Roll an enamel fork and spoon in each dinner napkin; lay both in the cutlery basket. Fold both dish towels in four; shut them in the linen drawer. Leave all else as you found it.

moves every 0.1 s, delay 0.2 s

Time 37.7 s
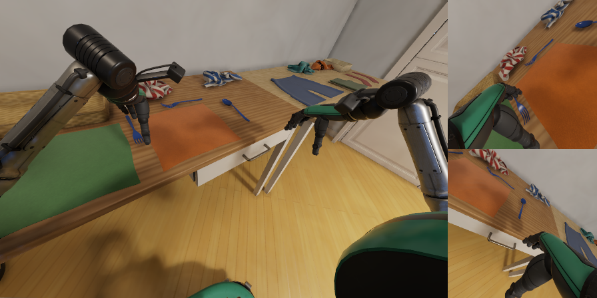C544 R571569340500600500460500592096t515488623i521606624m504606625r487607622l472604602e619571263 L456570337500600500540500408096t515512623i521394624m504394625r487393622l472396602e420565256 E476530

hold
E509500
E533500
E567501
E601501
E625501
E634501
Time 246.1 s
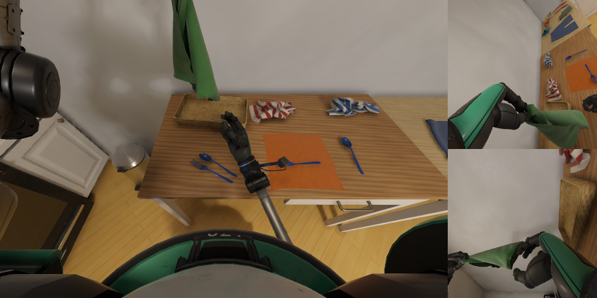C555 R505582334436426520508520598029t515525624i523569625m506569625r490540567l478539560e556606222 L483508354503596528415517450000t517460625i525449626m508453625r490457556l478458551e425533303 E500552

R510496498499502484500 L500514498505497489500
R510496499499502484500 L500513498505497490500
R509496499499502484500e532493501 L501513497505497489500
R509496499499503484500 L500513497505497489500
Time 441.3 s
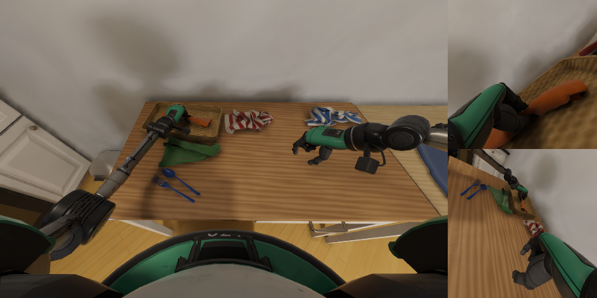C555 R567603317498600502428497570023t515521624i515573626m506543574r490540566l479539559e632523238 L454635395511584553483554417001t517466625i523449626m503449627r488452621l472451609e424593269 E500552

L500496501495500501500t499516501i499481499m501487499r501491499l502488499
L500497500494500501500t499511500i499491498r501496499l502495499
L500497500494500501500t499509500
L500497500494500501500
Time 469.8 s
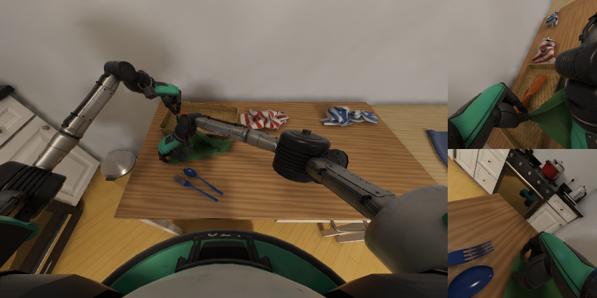C555 R451637332497600499402497481024t515520624i515573626m506544574r490540566l478539559e544570297 L456602368502600502430503428000t512460625i517448626m506455562r490457556l478458551e405574276 E500552

R502502500
hold
R501502500
hold
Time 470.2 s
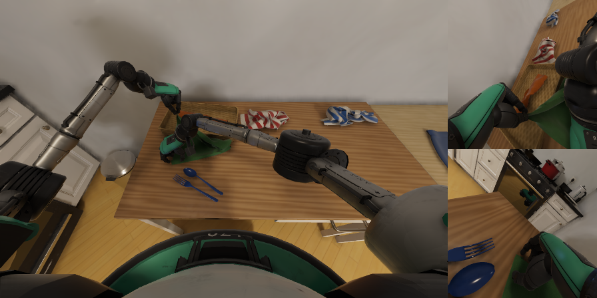C555 R452638333497600499402497481023t515520624i515573626m506544574r490540566l478539559e544570297 L456602368502600502430503428000t512460625i517448626m506455562r490457556l478458551e405574276 E500552

Rt500498501
hold
Rt500500501i500499500
Rt500505500i500495500
Rt500506500
R500502500t500506500i500495500
Rt500506500i500494500
Rt500506500
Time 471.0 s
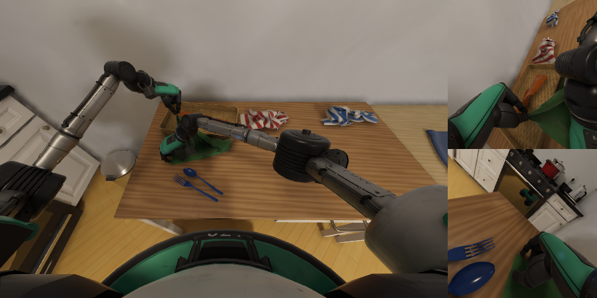C555 R452637333497600499402497481019t515523625i516570626m506543574r490540566l478539559e544570297 L456602368502600502430503428000t512460625i517448626m506455562r490457556l478458551e405574277 E500552

Rt500506500i500494500
Rt500506500i500494500
R500502499t500506500i500494500
Rt500507500i500494500
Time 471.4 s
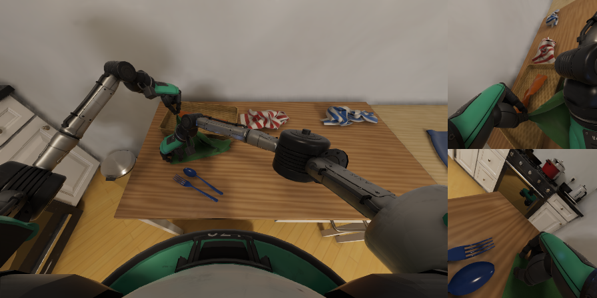C555 R452637333497600499402497481010t515529625i516564626m506543574r490540566l478539559e544570297 L456602368502600502430503428000t512460625i517448626m506455562r490457556l478458551e405574276 E500552

Rt500507499i501493499
Rt500508499i501492499
Rt500503499i501491499
hold
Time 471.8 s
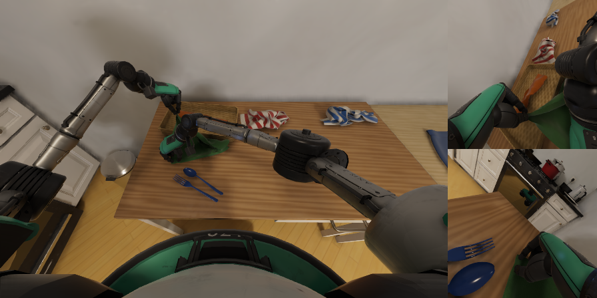C555 R451637333497600499402497481003t515533625i515559626m506543574r490540566l478539559e544570297 L456602368502600502430503428000t512460625i517448626m506455562r490457556l478458551e405574277 E500552

Ri501494499
Rt501503499i501496499
Rt501509497i501492497m500500498r500500498l501500499
Rt502515495i502487495m500500497r500500497l501500497
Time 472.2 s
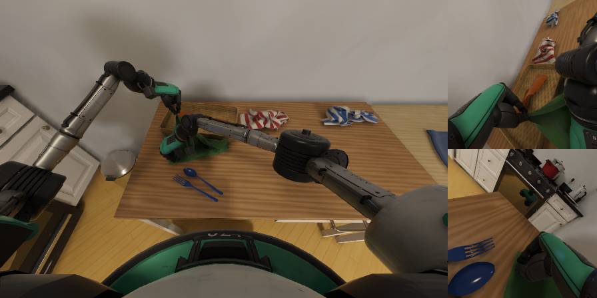C555 R452638333497600499402497481000t515536624i517551625m506543574r490540566l478539559e544570297 L456602368502600502430503428000t512460625i517448626m506455562r490457556l478458551e405574276 E500552

Rt502517494i503484493m500500497
Rm500500497r500500497l501500497
Rt502517494i503484493m500500497r500500497l501500498
R500496500m500500497l500500498
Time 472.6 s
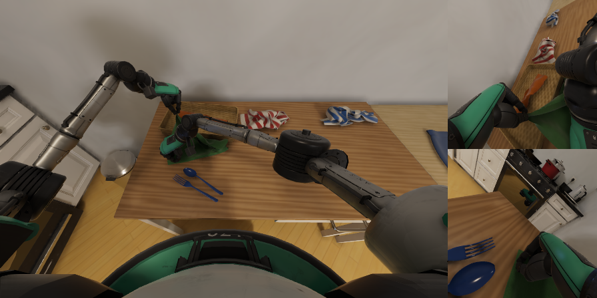C555 R452638333497600499402497481000t514539624i517548625m506544571r490540563l479539557e544570297 L456602368502600502430503428000t512460625i517448626m506455562r490457556l478458551e405574276 E500552

R500492500m500500497r500500497l500500498
R499489500t503517494m500500497l500500498
R499488500t503518494i503483492m500500497r500501497l500501498
R499488500m500500497l500501498
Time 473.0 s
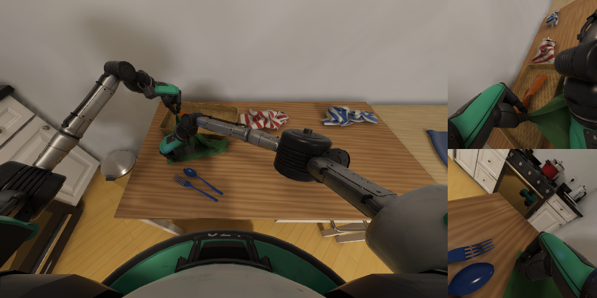C555 R452636333497600499402497481000t514540624i517548625m506544567r490540560l479539554e545570297 L456602368502600502430503428000t512460625i517448626m506455562r490457556l478458551e405574276 E500552

R500489500m500500497r500501498
R500493500i502484493m500501498r499501498l500501499
Rl500501499
Ri502484493r499501499l500501499
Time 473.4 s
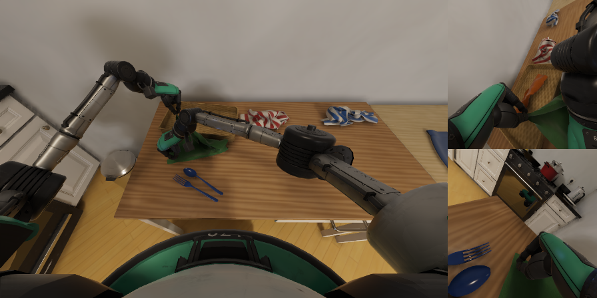C555 R451631333497600500402497481000t514540624i517549625m506544564r491541557l479540552e546568298 L456602368502600502430503428000t512460625i517448626m506455562r490457556l478458551e405574276 E500552

Rt502509497i499492497r500502500
Rm500500502r500501501l500500501
Rt503512496i501489496r500500502l501499502
hold
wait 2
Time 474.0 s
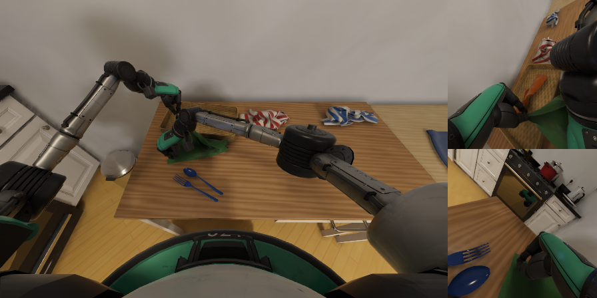C555 R451631333497600499402497481000t513540624i517550625m506545564r490542557l478541552e546568298 L456602368502600502430503428000t512460625i517448626m506455562r490457556l478458551e405574276 E500552

hold
R501502501500500499500
R503503502t502507498i501495498m500499502r500500501l500500501
R503504503500500498500t502490501i499513502m500499505r500499504
R503504503500500498500t501474500i498528501m500499508l500499505
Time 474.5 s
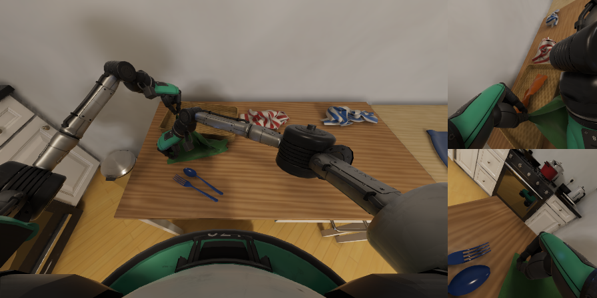C555 R452632333497600499402497481000t513540624i517549625m506545565r490542558l479541553e546568298 L456602368502600502430503428000t512460625i517448626m506455562r490457556l478458551e405574276 E500552

R503504503501500498500t501471500i498530500m500500506
R503504503501500498500i499522499m500500504r500500502
Rm500500502r500500502l501499502
Rr500500502l500500502
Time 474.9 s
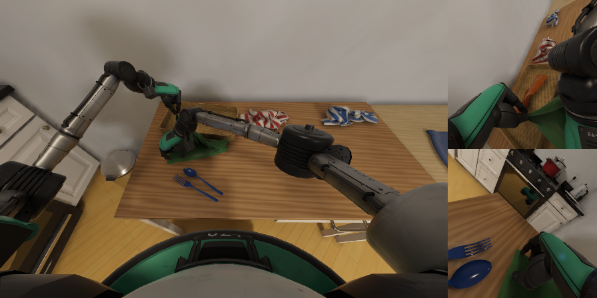C555 R453634335500600500402500481029t515516625i515577626m506543573r490541562l478540557e545568298 L456602368502600502430503428000t512460625i517448626m506455562r490457556l478458551e405574276 E500552

Rr500500502
Rl500500501
Rr500499501
R500501500
R500503500
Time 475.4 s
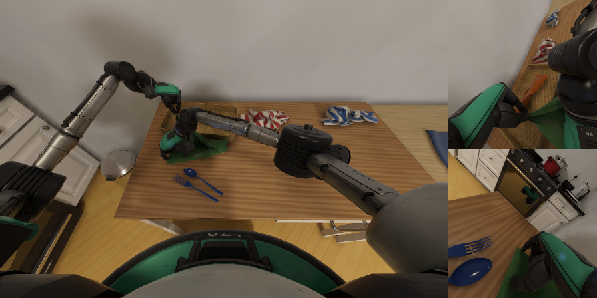C555 R453634335501600500402501481037t515510624i515582626m506543574r490541565l478539560e544568298 L456602368502600502430503428000t512460625i517448626m506455562r490457556l478458551e405574276 E500552

R500505500
R500505500
R500505500
R500506500
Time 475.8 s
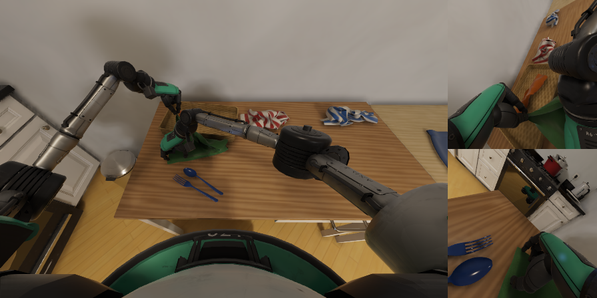C555 R453635335501600500402501481037t515510624i515582626m506543574r490540566l478539560e544568298 L456602368502600502430503428000t512460625i517448626m506455562r490457556l478458551e405574276 E500552

R500506500
R500505500
R501504500
R501504500i500501500
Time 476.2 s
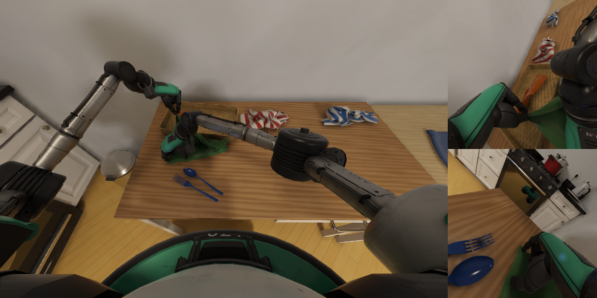C555 R453638335501600500402501481037t515510624i515582626m506543574r490540566l478539560e543569297 L456602368502600502430503428000t512460625i517448626m506455562r490457556l478458551e405574276 E500552

R501504500
Ri500501500
hold
Ri500502500
Rt500504500i500496500
Rt500505500i500495500
hold
Rt500505500i500495500
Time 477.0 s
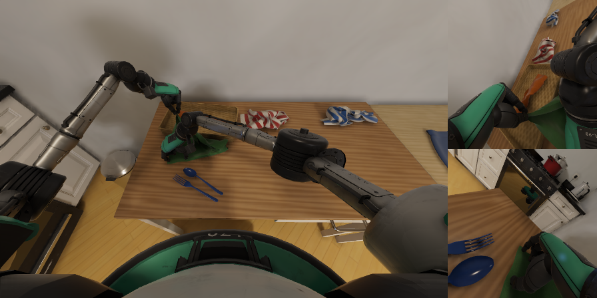C555 R453638335500600500402500481037t515511624i515582625m506543574r490540566l478539560e542569297 L456602368502600502430503428000t512460625i517448626m506455562r490457556l478458551e405574277 E500552

Ri500495500
Rt500504500
Rt500504500i500495500
Rt501504500i501495500
Rt501504500i501495500
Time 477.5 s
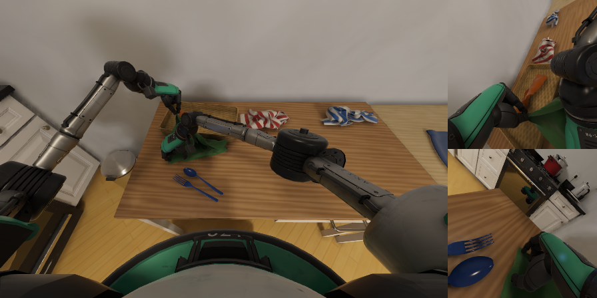C555 R453638335500600500402500481030t515516624i514577625m506543574r490540566l478539560e542569297 L456602368502600502430503428000t512460625i517448626m506455562r490457556l478458551e405574277 E500552

Rt500504500i500495500
Rt500504500i500495500
Rt500504500i500495500
Rt500504500i500495500
Rt500504500i500494500
Rt500505500
Ri500494500
Rt501505500i501493500
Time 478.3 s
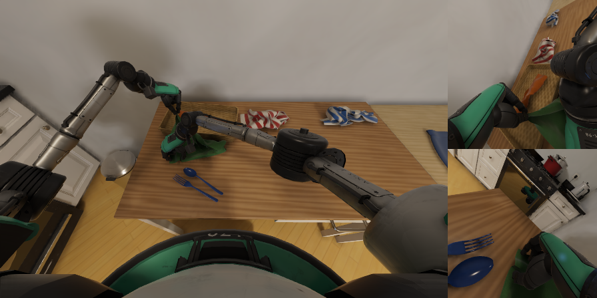C555 R453638335500600500402500481022t515521624i514573626m506543574r490540566l478539560e542569297 L456602368502600502430503428000t512460625i517448626m506455562r490457556l478458551e405574277 E500552

Rt500505500
Rt500505500i501493500
Rt500505500i501493500
Rt500505500i501493500
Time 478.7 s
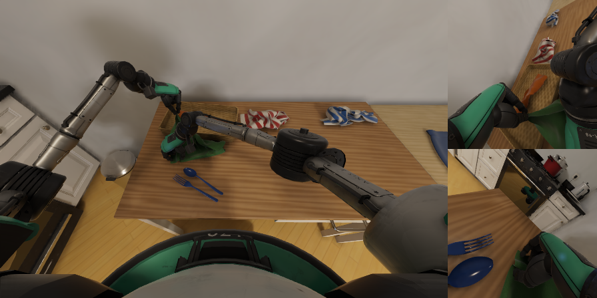C555 R453638335500600500402500481015t515526625i515568626m506543574r490540566l478539560e542569297 L456602368502600502430503428000t512460625i517448626m506455562r490457556l478458551e405574277 E500552

Rt500505500i501492500
Rt500505500i501492500
Rt500505500i501491499
Rt500505500i500497499
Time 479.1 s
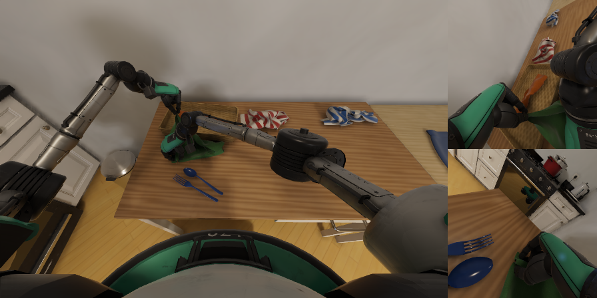C555 R453638335500600500402500481007t515531625i515562626m506543574r490540566l478539560e542569297 L456602368502600502430503428000t512460625i517448626m506455562r490457556l478458551e405574277 E500552

Rt500506500
Rt500506499
R502505500t500507499
Rt500507499
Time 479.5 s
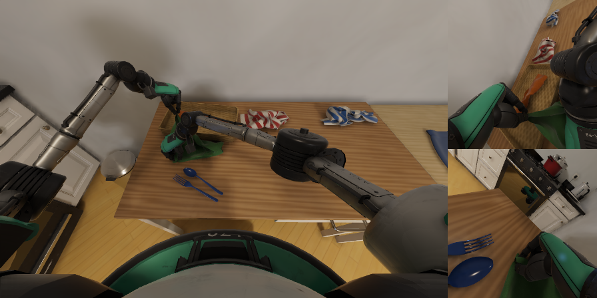C555 R453638335500600500402500481000t515536625i516558626m506543574r490540566l478539560e542569297 L456602368502600502430503428000t512460625i517448626m506455562r490457556l478458551e405574277 E500552

hold
Rt501505499i501495499
Rt502511496i502488496m500500498r500501499l501500498
Rt502517493i503482493m500500497r500500497
Rt503519492i504480492m500500497l501500497
Rt503518493m500500497r500500497
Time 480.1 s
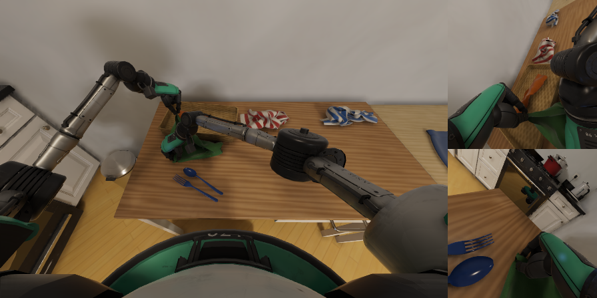C555 R453638335500600500402500481000t514541625i516557626m506543573r490540565l479539559e542569297 L456602368502600502430503428000t512460625i517448626m506455562r490457556l478458551e405574277 E500552

Rm500500497r500500497l501500497
Rm500500497r500500497
Ri498483493m500500497r500500497l501501498
Rm500500497r500501497l500500498
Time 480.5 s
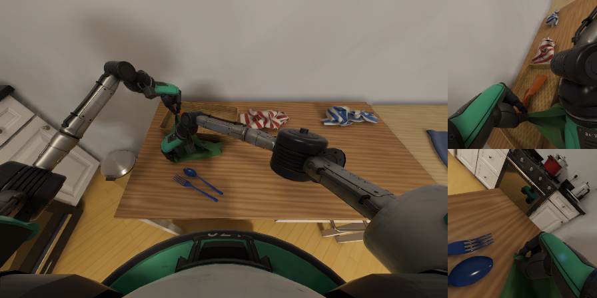C555 R453638335500600500402500481000t514542624i521555625m506544569r490540561l479539556e542569297 L456602368502600502430503428000t512460625i517448626m506455562r490457556l478458551e405574277 E500552

Rm500500497l500500498
Rm500500497r500501498l500500498
Rm500500497r500501498l500501498
Rm500501498
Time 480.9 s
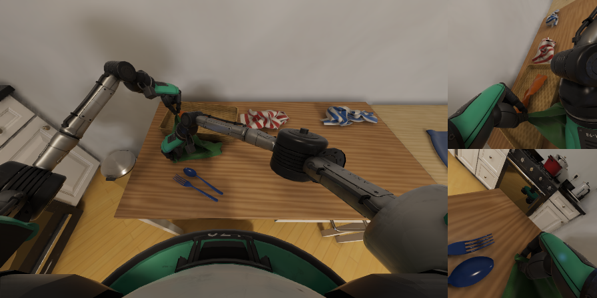C555 R453638335500600500402500481000t511542624i516555625m506544566r490541558l479539553e542569297 L456601368502600502430503428000t512460625i517448626m506455562r490457556l478458551e405574277 E500552

Rr499501499l500501499
Rm500501499r499501499l500501499
hold
Rr500501499l500501500
R501503501l500501500
R501502501
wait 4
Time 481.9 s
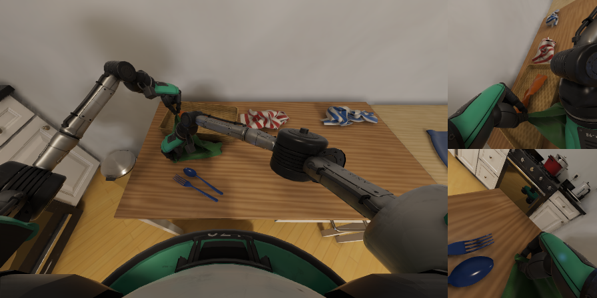C555 R453638335500600500402500481000t511542624i516555625m506545563r490543556l478542551e542569297 L456602368502600502430503428000t512460625i517448626m506455562r490457556l478458551e405574277 E500552

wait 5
R504493501 L499497501
R506485502500500500500 L499493501
R507479503500500501500e515490508 L499491501
R507478503e515487509 L499491501
R508477502499500502500e515488508 L499491501
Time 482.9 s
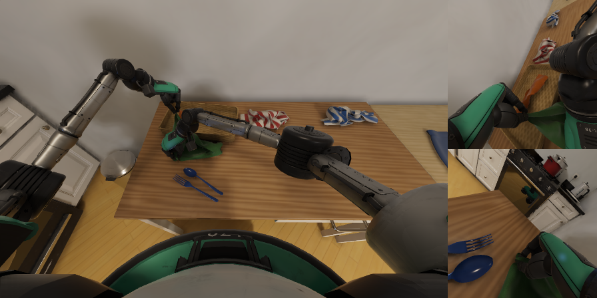C555 R454634336500600500402500481000t511542624i516555625m506545563r490543556l478542551e545568298 L455600368502600502430503428000t512460625i517448626m506455562r490457556l478458551e405574277 E500552

R507478501 L499491501
R507478502 L499491501
R508479502500500501500 L499492501
R509479502 L499491501
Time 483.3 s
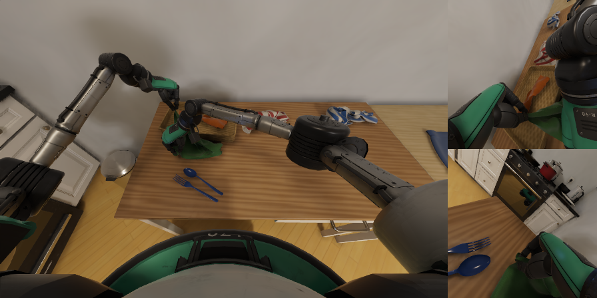C555 R457625337498600500402498481000t511542624i516555625m506545563r490543556l478542551e551564301 L455597369502600503430503428000t512460625i517448626m506455562r490457556l478458551e405573278 E500552

R511479502500500501500 L499490500
R513478502499501501500 L499489498501499499500
R515477502499501501500 L499489497
R516478502499502501500 L499489497500498499500
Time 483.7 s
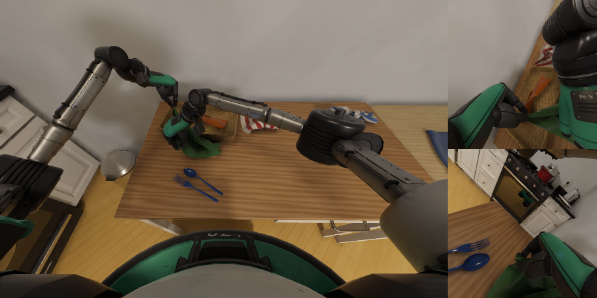C555 R461616338497600500402497482000t511542624i516555625m506545563r490543556l478542551e557562303 L455593369502600503430503428000t512460625i517448626m506455562r490457556l478458551e405571279 E500552

R517479502500502501500 L499488497500498500500
R519479503500502501500e521490502 L499487496500498500500
R520479502 L499487495501498500500
R520480503499502500500 L498487495501498499500
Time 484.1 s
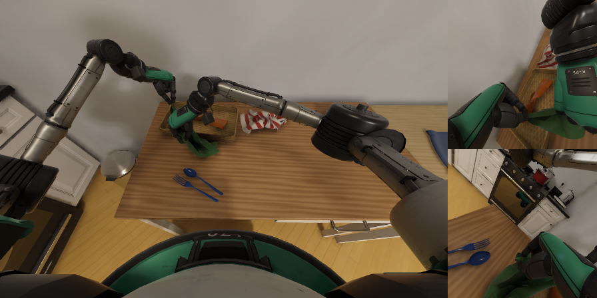C555 R468607339495600500401495484000t511542624i516555625m506545563r490543556l478542551e565559304 L454588368503600503432505427000t512460625i517448626m506455562r490457556l478458551e404570278 E500552

R519480503499502501500 L498487496501498499500
R519479503500502501500 L499486496500498499500
R520478502500502500500 L500486495500498500500
R520478502499502500500 L501486494500498500500
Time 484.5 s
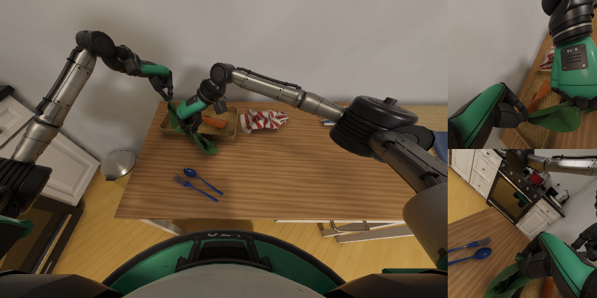C555 R476599340494600499401494487000t511542624i516555625m506545563r490543556l478542551e573555304 L454583366504600505435506425000t512460625i517448626m506455562r490457556l478458551e402569277 E500552

R521478503499502501500 L502487494501498499500
R522479503500503501500 L503487493501497499500
R523480504500504502500 L504487491501496499500
R524481503499505502500e522491494 L505487490501495499500
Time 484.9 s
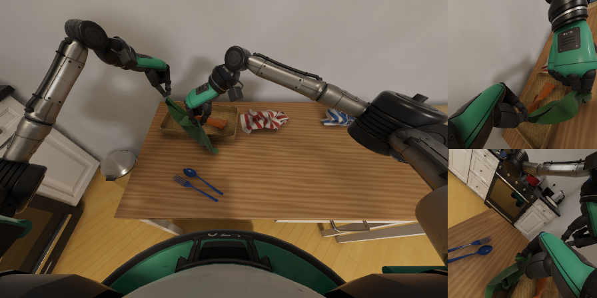C555 R484590341493600499401493490000t511542624i516555625m506545563r490543556l478542551e581552303 L454577364505600506437508423000t512460625i517448626m506455562r490457556l478458551e401568277 E500552

R525481503499505502500 L505488489501495499500
R525480504500505501500 L505488489502495499500
R524480504500505502500 L505487489502495499500
R524481503500505502500 L506488489501496499500
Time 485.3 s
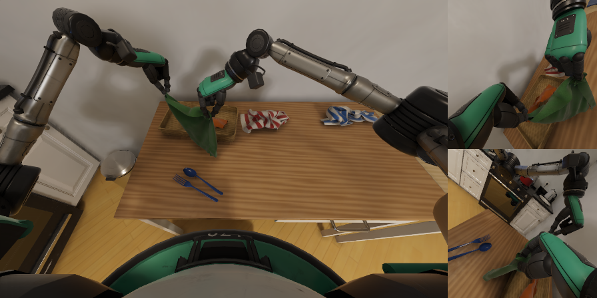C555 R494582343490599500401490497000t511542624i516555625m506545563r490543556l478542551e590549300 L456572360506600508443510419000t512460625i517448626m506455562r490457556l478458551e399567276 E500552

R524482503500505502500 L506488489501496499500
R523482504500504501500 L507489489501495499500
R523482504499504502500 L508490489501495499500
R522484504499504502500 L508491490501495499500
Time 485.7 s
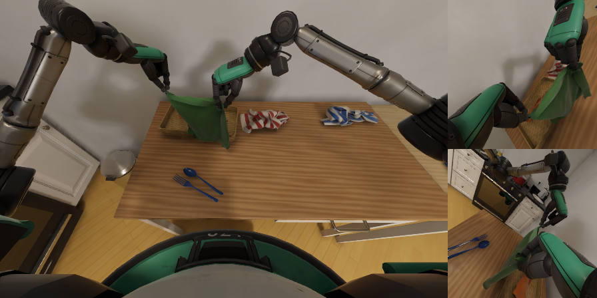C555 R504574344487599501401487504000t511542624i516555625m506545563r490543556l478542551e598547296 L458567356506599511448513415000t512460625i517448626m506455562r490457556l478458551e398567275 E500552

R521487503500504501500 L508492491502495499500
R519489503500503501500 L509494491501495499500
R519488503500503501500 L510495491501495499500
R519489503500503501500e511493492 L511495492501495500500
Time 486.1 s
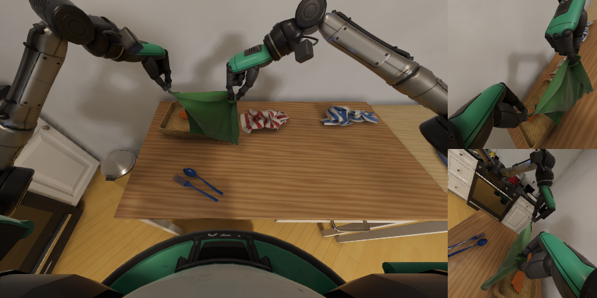C555 R513568346485599502402485510000t511542624i516555625m506545563r490543556l478542551e603545292 L462564352507599514455515412000t512460625i517448626m506455562r490457556l478458551e398567274 E500552

R519488503500503501500 L511495492501496500500
R519488503500503501500 L511495492501496500500
R517489502500503501500 L510495492501496499500
R511493501 L506497495501497500500
